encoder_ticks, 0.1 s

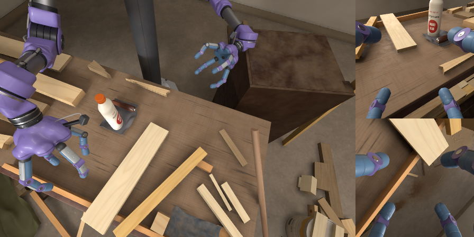R joints 28 27 90 58 -109 80, 717 -458 963, 47 -6 -88, 60 -71 37, 110, tips 0 -65 179, 65 0 179, 0 65 179, -65 -1 179. L joints -7 24 98 130 -85 69, 497 149 902, 26 -95 -15, -69 -29 66, 136, tips 0 77 179, 78 0 178, 0 -78 179, -78 0 179. Camera 922 -193 1500, -38 19 -90, 40 92 3
2367,2354,3070,2713,809,2961,110,0,-65,179,65,0,179,0,65,179,-65,-1,179,1964,2325,3157,3525,1081,2833,136,0,77,179,78,0,178,0,-78,179,-78,0,179

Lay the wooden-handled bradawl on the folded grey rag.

2351,2384,3100,2744,784,2993,111,0,-65,179,65,0,179,0,66,179,-65,-1,179,1964,2324,3158,3524,1081,2833,136,0,77,178,78,0,178,1,-78,179,-79,0,178
